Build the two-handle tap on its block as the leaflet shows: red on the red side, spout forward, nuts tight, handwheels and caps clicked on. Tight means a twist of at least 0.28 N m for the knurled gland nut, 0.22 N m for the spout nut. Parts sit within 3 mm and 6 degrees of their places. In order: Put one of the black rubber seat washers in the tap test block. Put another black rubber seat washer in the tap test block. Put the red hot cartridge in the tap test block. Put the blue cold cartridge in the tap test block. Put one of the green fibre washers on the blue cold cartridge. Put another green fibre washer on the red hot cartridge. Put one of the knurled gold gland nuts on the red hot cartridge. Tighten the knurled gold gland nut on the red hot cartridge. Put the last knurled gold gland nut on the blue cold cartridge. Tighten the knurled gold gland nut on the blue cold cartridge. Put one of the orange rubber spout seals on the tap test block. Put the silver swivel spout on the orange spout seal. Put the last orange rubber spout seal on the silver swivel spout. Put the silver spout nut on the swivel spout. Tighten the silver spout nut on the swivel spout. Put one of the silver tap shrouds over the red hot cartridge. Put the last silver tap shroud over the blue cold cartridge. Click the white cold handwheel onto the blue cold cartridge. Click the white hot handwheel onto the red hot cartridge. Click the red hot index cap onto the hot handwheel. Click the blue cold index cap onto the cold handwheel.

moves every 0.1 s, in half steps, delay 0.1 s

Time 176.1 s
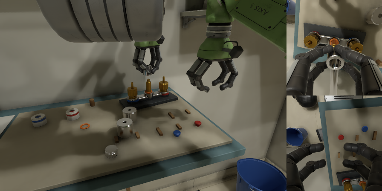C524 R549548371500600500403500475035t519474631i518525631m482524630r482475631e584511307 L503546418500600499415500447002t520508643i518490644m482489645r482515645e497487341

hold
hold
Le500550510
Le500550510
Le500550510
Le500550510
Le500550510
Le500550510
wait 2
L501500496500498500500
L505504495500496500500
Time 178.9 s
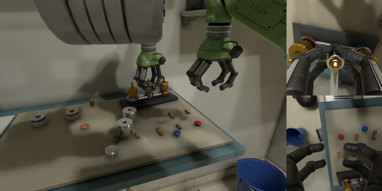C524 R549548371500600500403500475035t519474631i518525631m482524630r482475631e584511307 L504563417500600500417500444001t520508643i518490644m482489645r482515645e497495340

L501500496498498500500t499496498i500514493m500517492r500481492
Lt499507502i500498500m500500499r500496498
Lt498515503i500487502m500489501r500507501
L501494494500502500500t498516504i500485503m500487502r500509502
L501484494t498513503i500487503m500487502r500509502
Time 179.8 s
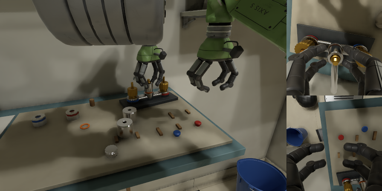C524 R549548371500600500403500475035t519474631i518525631m482524630r482475631e584511307 L505557417500600500417500444034t518525647i518476647m482475647r482525647e497493340

L480446486
L466460475r500499500
L448478462500502500500
L432492451498504500500
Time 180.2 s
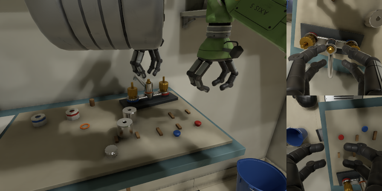C524 R549548371500600500403500475035t519474631i518525631m482524630r482475631e584511307 L501546414500600500417500444032t518524647i518476647m482476647r482525647e495489337

L416510438498504500500
L404524434498504500500
L401538431498504500500
L403544429500504500500
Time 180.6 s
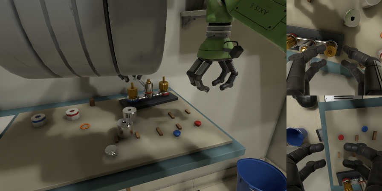C524 R549548371500600500403500475035t519474631i518525631m482524630r482475631e584511307 L484548403501600500416501446032t518524647i518476647m482476647r482524647e488494326

L406548428500504502500
L409550430498504502500
L416550438
L427546446500502502500
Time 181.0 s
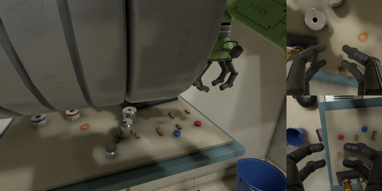C524 R549548371500600500403500475035t519474631i518525631m482524630r482475631e584511307 L464558388501600500414501449032t518524647i518476647m482476647r482524647e482502313

L440542452500502502500
L452540461500502502500
L467540471
L479536484500502500500
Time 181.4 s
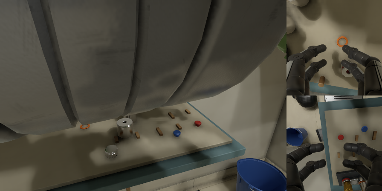C524 R549548371500600500403500475035t519474631i518525631m482524630r482475631e584511307 L450567378501600500413501450032t518524647i518476647m482476647r482524647e480508306

L487526492
L497516495
hold
hold
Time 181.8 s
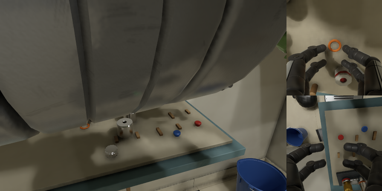C524 R549548371500600500403500475035t519474631i518525631m482524630r482475631e584511307 L447573375501600500413501451032t518524647i518476647m482476647r482524647e479510305

hold
Lt500503501i500498501m500498501r500502501
Lt500515503i500486503m500486503r500514503
Lt500532504i500468504m500468504r500532504
Lt500540500i500459500m500459500r500542499
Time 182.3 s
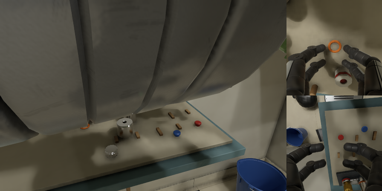C524 R549548371500600500403500475035t519474631i518525631m482524630r482475631e584511307 L447574375501600499413501451041t518529648i518472648m482472648r482528649e479511305

Lt500532496i500465496m500465496r500535496
Lt500519495
Lt500509497
Lt500504499
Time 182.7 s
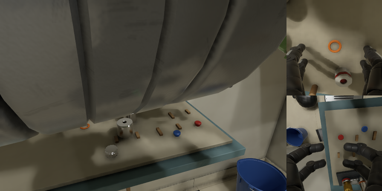C524 R549548371500600500403500475035t519474631i518525631m482524630r482475631e584511307 L447574375501600499413501451126t518571647i518429648m482429648r482571648e479511305

Lt500501500
hold
Lt500490501i500505500m500506500r500495500
L498498500t500487500i500511500m500511500r500489500
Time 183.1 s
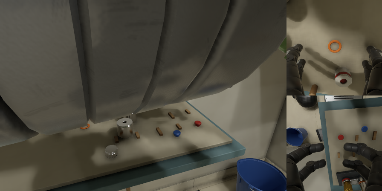C524 R549548371500600500403500475035t519474631i518525631m482524630r482475631e584511307 L447574375501600499413501451126t518575646i518426647m482426647r482573647e479511305

Lt500489500i500511500m500511500r500489500
L500500500t500492499i500511499m500511499r500490499
L500504500t500494500i500511500m500511500r500490500
L500506500t500495500i500511500m500511500r500490500
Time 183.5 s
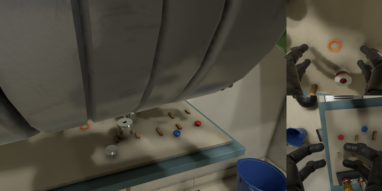C524 R549548371500600500403500475035t519474631i518525631m482524630r482475631e584511307 L447574376501600499413501451105t518560647i518440647m482440647r482560647e479510306

L500506500t500495500i500512500m500512500r500489500
L500506500t500494500i500511497m500512497r500490499
L498506500t500492500i500511492m500512492r500489495
L498508498t500492500i500513486m500513486r500488489
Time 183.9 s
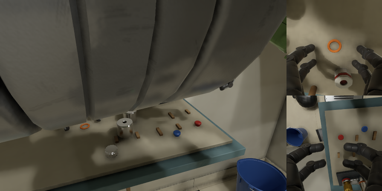C524 R549548371500600500403500475035t519474631i518525631m482524630r482475631e584511307 L446575376501600499413501451083t518553647i518454646m482455646r482547647e478511306

L500508498t500491497i500512487m500511487r500488485
L500508498t500491493i500510492m500509492r500490489
L502510498t500490489i500503497m500503497r500495494
L500508498t500488487i500503499m500503499r500497498
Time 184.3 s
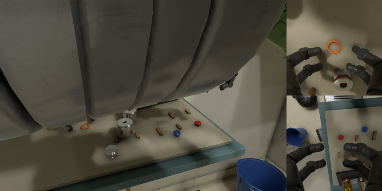C524 R549548371500600500403500475035t519474631i518525631m482524630r482475631e584511307 L446577376501600499413500451055t518542643i518470631m482470631r482531632e478512306

L500506498t500490491m500502500r500497500
L500506498t500494498m500501500r500499500
L502506498t500500504i500509497m500509497r500491497
L502506500t500506503i500501500m500501500r500499500
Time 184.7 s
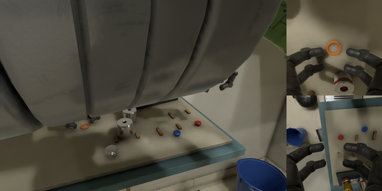C524 R549548371500600500403500475035t519474631i518525631m482524630r482475631e584511307 L446579376501600499413501451040t518529632i518473630m482473631r482528631e478512306

L500504500t500500497
L500506498t500498496
L500506498t500497498
Lt500497499
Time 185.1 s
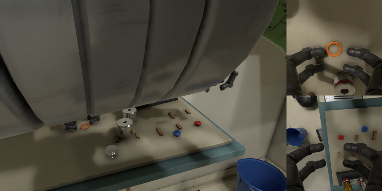C524 R549548371500600500403500475035t519474631i518525631m482524630r482475631e584511307 L446580376501600499413500451039t518529631i518474630m482475630r482526630e478513306

L502502498t500498500m500499500
hold
L503502496
Li500499501m500499501
Lm500499501
hold
Li500498501
Lt500495500i500504500m500504500r500495500
Li500505500m500505500
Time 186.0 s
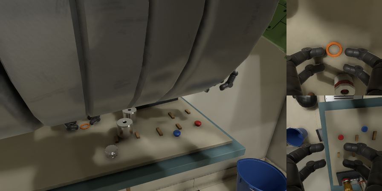C524 R549548371500600500403500475035t519474631i518525631m482524630r482475631e584511307 L446581376501600500413501451036t518526630i518474630m482474630r482526630e478513306

hold
L500502498t500498500i500505500m500505500r500496500
Lt500498500i500504500m500505500r500496500
Lt500502500i500501500m500500501r500500501
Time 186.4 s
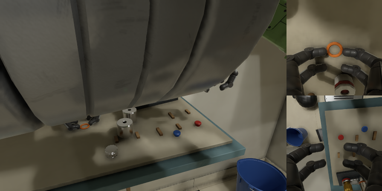C524 R549548371500600500403500475035t519474631i518525631m482524630r482475631e584511307 L446581376501600500413501451027t518522630i518479630m482479630r482521630e478513306

Lt500499499i500505498m500503498r500496498
hold
L500498498t500496499i500506498m500505498r500495498
L500494498
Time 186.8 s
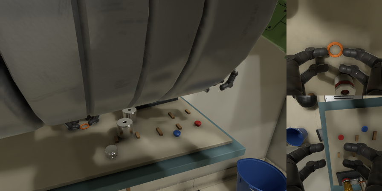C524 R549548371500600500403500475035t519474631i518525631m482524630r482475631e584511307 L446581376501600499413501451026t518522630i518480630m482483629r482517629e478513306

L500488498i500507498
L502478498t500495499i500508498m500503500r500497500
L506466501t500494498i500509497m500503499r500496499
L514460503t500492497i500510496m500504499r500496499
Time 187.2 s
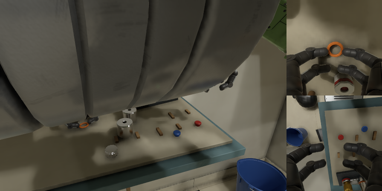C524 R549548371500600500403500475035t519474631i518525631m482524630r482475631e584511307 L446578376501600500413501451025t518522631i518481630m482487628r482514628e478512306

L523456510i500511495m500504498r500496498
L533456522500498500500t500491496i500512495m500504499r500496499
L542456534t500493496i500510496m500500501r500500501
L553456544500498500500t500494497i500508497m500497502r500503502
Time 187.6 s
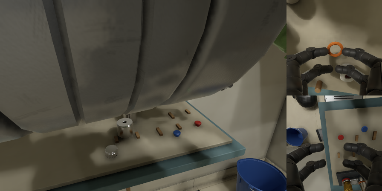C524 R549548371500600500403500475035t519474631i518525631m482524630r482475631e584511307 L450570379501600500413500450024t518521632i518481631m482491627r482509626e479509307

L564456552500496500500t500495497i500507497m500496502r500505502
L575460559t500496498i500506498m500496502r500504502
L584460564500496500500t500497498i500505498m500497501r500503501
L591460570500496500500m500497501r500503501
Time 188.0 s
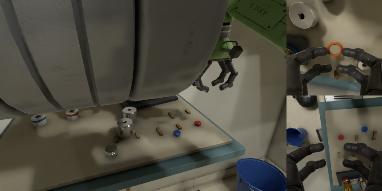C524 R549548371500600500403500475035t519474631i518525631m482524630r482475631e584511307 L463561390500600500414500448024t518521631i518481631m482488629r482513629e482503315

L592460574500496498500t500498499
L590462574500496498500i500504499m500498501
L581468568
L573474558502498498500i500504498
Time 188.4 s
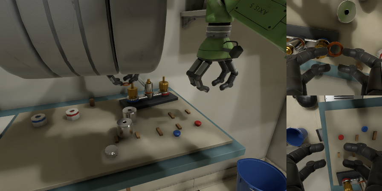C524 R549548371500600500403500475035t519474631i518525631m482524630r482475631e584511307 L482553406500600499416499446024t518521631i518481632m482485630r482515630e488494330

L562480548502496498500t500497499i500505498m500501500
L554484540r500499500
L543490532t500496498i500506497m500502499
L531500522
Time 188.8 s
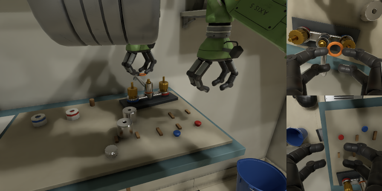C524 R549548371500600500403500475035t519474631i518525631m482524630r482475631e584511307 L496549418500600498417499444024t518521631i518481632m482485630r482515630e494486341

L516510511502498500500
L506512503
L500510498i500505498
Lm500499500
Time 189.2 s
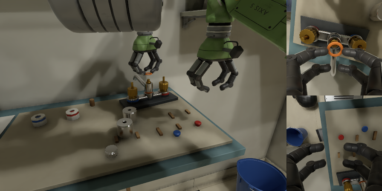C524 R549548371500600500403500475035t519474631i518525631m482524630r482475631e584511307 L501550421500600499418499443024t518521631i518481632m482486629r482515630e496485345

hold
hold
L502504498
L502510498
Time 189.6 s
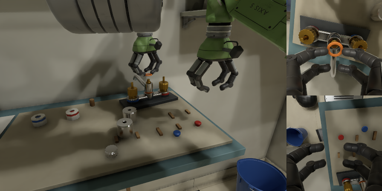C524 R549548371500600500403500475035t519474631i518525631m482524630r482475631e584511307 L501551421500600499418500443024t518521631i518481632m482486629r482515630e496485344

L502518498
L500522498
L500524498
L498522498
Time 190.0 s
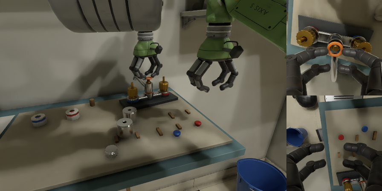C524 R549548371500600500403500475035t519474631i518525631m482524630r482475631e584511307 L501555422500600499418500443024t518521631i518481632m482485629r482515630e496487345

L498516498
L500510498
L500504498
hold
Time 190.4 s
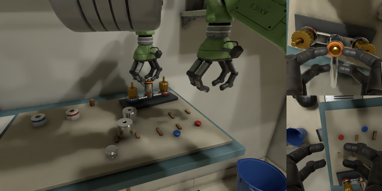C524 R549548371500600500403500475035t519474631i518525631m482524630r482475631e584511307 L501559422500600499418500443024t518521631i518481632m482485629r482515630e496488345

Li500506497m500501500r500499500
L500500498
hold
hold
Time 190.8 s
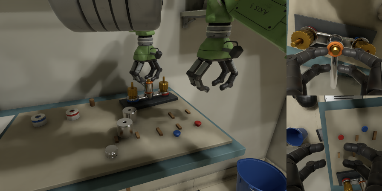C524 R549548371500600500403500475035t519474631i518525631m482524630r482475631e584511307 L501559422500600499418500443024t518521631i518481631m482486629r482514629e496489345

Lt500498500i500503499
Lt500500499i500501500
Lt500501500i500499500m500499500r500501500
Lt500502500i500498500m500497500r500502500e498516498
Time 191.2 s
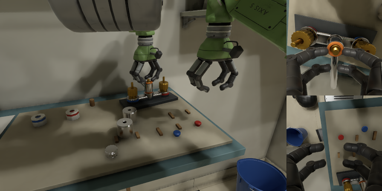C524 R549548371500600500403500475035t519474631i518525631m482524630r482475631e584511307 L501559422500600499418500443025t518522631i518481632m482486629r482514629e496489345

Lt500503500i500497500r500503500
L499498496t500503500i500496500m500496500r500504500
L499490496t500504500i500495500m500492501r500509501
L499482496t500501500i500496499m500492501
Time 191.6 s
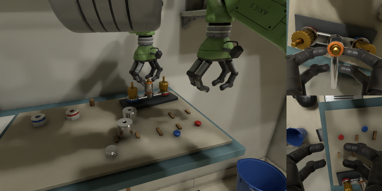C524 R549548371500600500403500475035t519474631i518525631m482524630r482475631e584511307 L501559422500600499418500443032t518525631i518478632m482482629r482517630e496490345

L497474493r500506501e499500496
L496470487500498500500
L492476468500492500500
L483484446500486500500
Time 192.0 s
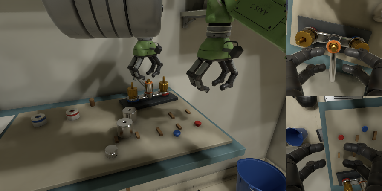C524 R549548371500600500403500475035t519474631i518525631m482524630r482475631e584511307 L501553420500600500418500442035t518526631i518475631m482476630r482524631e496490343

L476494422500480500500
L470496407498476500500
L465500392498472500500
L463502381498468500500
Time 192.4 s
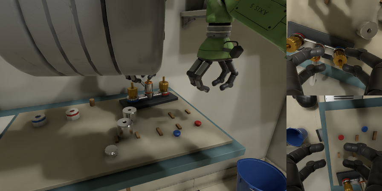C524 R549548371500600500403500475035t519474631i518525631m482524630r482475631e584511307 L496552403500600501428501430035t518526631i518474631m482476630r482525631e493495329

L464508377496466499500
L465512380496466499500
L465514380496468499500
L467514380496468499500
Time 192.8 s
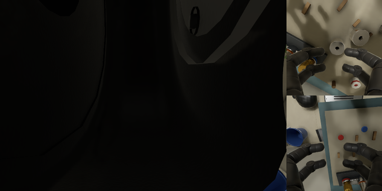C524 R549548371500600500403500475035t519474631i518525631m482524630r482475631e584511307 L488554378501600501447501415035t518526631i518474631m482476630r482525631e491499304

L470514389498470502500
L473512404498474502500
L477510425496480499500
L480510441496484499500
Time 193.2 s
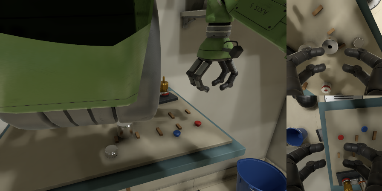C524 R549548371500600500403500475035t519474631i518525631m482524630r482475631e584511308 L482556356501600501465502406035t518526631i518474631m482476630r482525631e491505282

L484510452498486500500
L488510457498486502500
L490512457498488502500
L490514457498490500500
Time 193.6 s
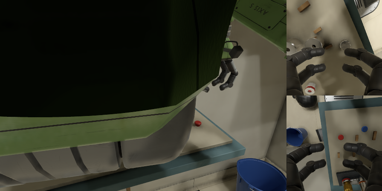C524 R549548371500600500403500475035t519474631i518525631m482524630r482475631e584511308 L479558346501600500475501403035t518526631i518474631m482476630r482525631e492505272

L491518462500490500500
L493522470500492500500
L495520481
L497514493500498500500
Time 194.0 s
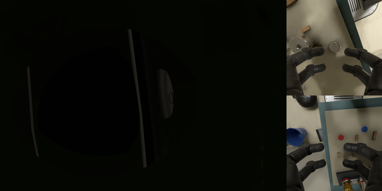C524 R549548371500600500403500475035t519474631i518525631m482524630r482475631e584511308 L478562339501600500481500402035t518526631i518474631m482476630r482525631e494506265

L498508500
hold
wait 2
Lt500501502i500499502m500497503r500502502
Lt500511510i500488510m500487511r500513510
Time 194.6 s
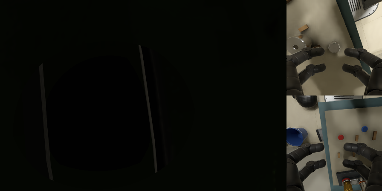C524 R549548371500600500403500475035t519474631i518525631m482524630r482475631e584511308 L477564339501600500482500402035t518526631i518474631m482475630r482525631e494507264

Lt500524515i500471516m500470516r500530516
Lt500538512i500464513m500464513r500537513
Lt500535505i500470506m500470506r500531506
Lt500522500i500479500m500480500r500520500
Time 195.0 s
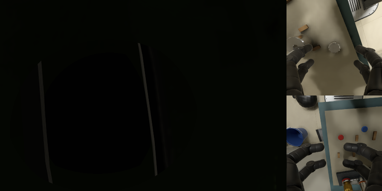C524 R549548371500600500403500475035t519474631i518525631m482524630r482475631e584511308 L477564339501600500482500402102t519559648i518441648m482441648r482559648e494507264

Lr500510499
hold
hold
L502502498t500492500i500506500m500505500r500494500
L502504498t500487500i500512500m500511500r500488500
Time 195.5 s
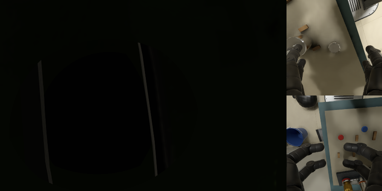C524 R549548371500600500403500475035t519474631i518525631m482524630r482475631e584511308 L477564339501600500482500402126t519574647i518425647m482427647r482574647e494507264

L500506498t500489500i500511500m500511500r500489500
L500510498t500493499i500510499m500510499r500490499
L500516498t500495499i500511499m500510499r500490499
L500522498t500496500i500511500m500511500r500489500
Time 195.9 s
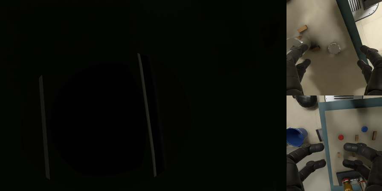C524 R549548371500600500403500475035t519474631i518525631m482524630r482475631e584511308 L477565339501600500482500402105t519560647i518439647m482440647r482560647e494507264

L500524500t500494500i500512500m500512500r500488500
L498524500t500493500i500513500m500512500r500488500
L498524498t500492500i500512500m500512500r500488500
L500522498t500492500i500512500m500512500r500488500
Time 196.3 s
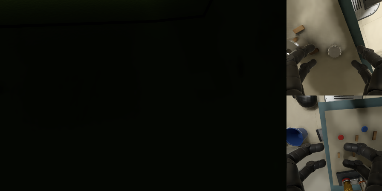C524 R549548371500600500403500475035t519474631i518525631m482524630r482475631e584511308 L477570339501600500482500402082t519552646i518454647m482454647r482546647e494509264

L502518500t500492500i500512500m500512500r500488500
L500514500t500491500i500512500m500512500r500488500
L500510498t500491500i500506500m500506500r500494500
L501508496t500488500i500505500m500505500r500495500
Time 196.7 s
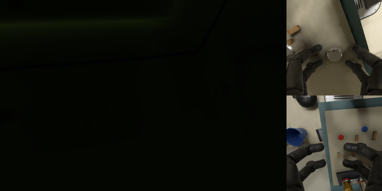C524 R549548371500600500403500475035t519474631i518525631m482524630r482475631e584511308 L477574339501600500482500402057t519542646i518469647m482468647r482532647e494511264

L501506496t500488500i500504500m500504500r500496500
L500502498t500499500i500502500m500503500r500498500
Lt500496499i500510498m500510498r500490498
Lt500497500i500501500m500501500r500499500
